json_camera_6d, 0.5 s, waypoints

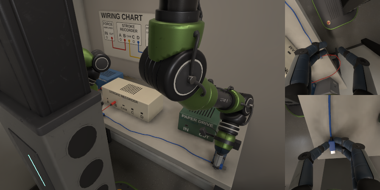R 274 249 630, 2 85 52, 56 -45 70, 10, tips 0 -15 144, 12 12 146, -12 12 146. L -226 76 759, 2 85 52, -89 25 -38, 28, tips 0 23 146, 12 -22 146, -12 -22 147. Base. Camera 561, -2 -85 -52
{"right": {"position": [0.274, 0.249, 0.630], "rotation": [-0.830, -0.276, 0.485, 0.557, -0.446, 0.700], "gripper": 0.010, "thumb": [0.000, -0.015, 0.144], "index": [0.012, 0.012, 0.146], "middle": [-0.012, 0.012, 0.146]}, "left": {"position": [-0.226, 0.076, 0.759], "rotation": [0.454, 0.457, -0.765, -0.891, 0.250, -0.379], "gripper": 0.028, "thumb": [0.000, 0.023, 0.146], "index": [0.012, -0.022, 0.146], "middle": [-0.012, -0.022, 0.147]}, "base": [0.000, 0.000, 0.000]}

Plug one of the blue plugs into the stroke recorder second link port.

{"right": {"position": [0.293, 0.243, 0.613], "rotation": [-0.830, -0.276, 0.485, 0.557, -0.445, 0.701], "gripper": 0.000, "thumb": [0.000, 0.007, 0.133], "index": [0.012, -0.006, 0.138], "middle": [-0.012, -0.005, 0.138]}, "left": {"position": [-0.192, 0.071, 0.799], "rotation": [0.657, 0.381, -0.651, -0.754, 0.352, -0.555], "gripper": 0.028, "thumb": [0.000, 0.023, 0.145], "index": [0.012, -0.022, 0.146], "middle": [-0.012, -0.022, 0.147]}, "base": [0.000, 0.000, 0.000]}
